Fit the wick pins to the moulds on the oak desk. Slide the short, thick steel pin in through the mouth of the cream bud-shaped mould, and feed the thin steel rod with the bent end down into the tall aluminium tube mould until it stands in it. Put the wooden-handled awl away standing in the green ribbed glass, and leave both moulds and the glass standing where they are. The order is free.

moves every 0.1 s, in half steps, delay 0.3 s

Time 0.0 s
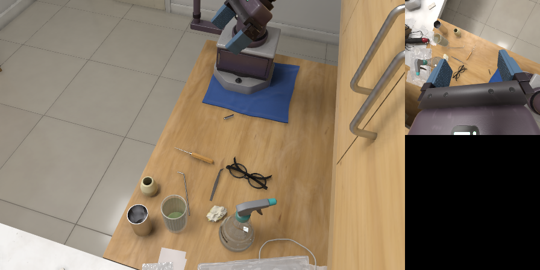C554 R514613405434573479471501596094e547559488

hold
R501506501500500497500
R501518504503498494500
R503540508506496489500
R507564516507494484497
R509584520506494483500
R507596524506496486489
R507602524506496486500
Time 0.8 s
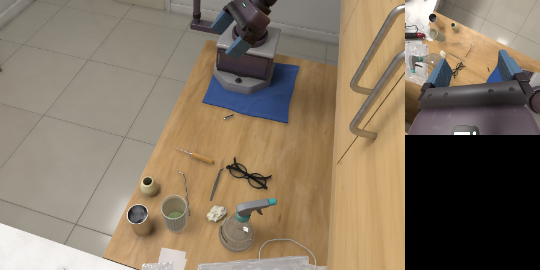C554 R515621406441578480469500595092e547559487

R510604524504496487488
R510602524506496489500
R509602525506496489487
R507602524504496487500
R507602524503496489486
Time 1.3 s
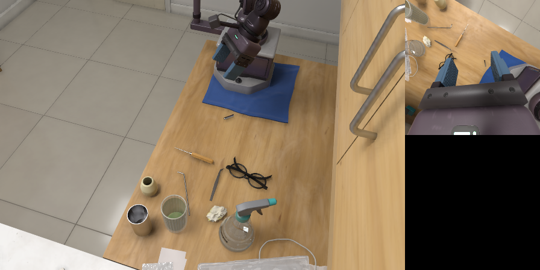C554 R518649413452586482465500594069e546560479

R507600524504496490500
R509600523504496487490
R509592520506496486500
R507578518507496487500
R507564516506496489500e480536438
